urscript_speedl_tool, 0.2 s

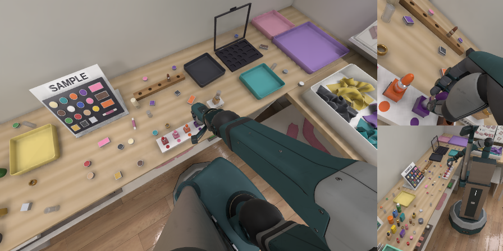R 39 530 230, -1 100 1, -39 -2 92, 6, tips 15 37 124, 21 58 125, 4 58 125. Base. Head 52 69. Camera 606, 0 93 36, 100 0 0

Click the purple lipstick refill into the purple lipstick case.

speedl(in_tool([0.000, 0.000, 0.015, 0.00, 0.00, 0.00]), a=5)
rq_move(255)
set_thumb([0.000, 0.000, 0.000])
set_index([0.000, 0.000, 0.000])
set_middle([0.000, 0.000, 0.000])
set_base([0.000, 0.000, 0.00])
set_head([0.00, 0.00])
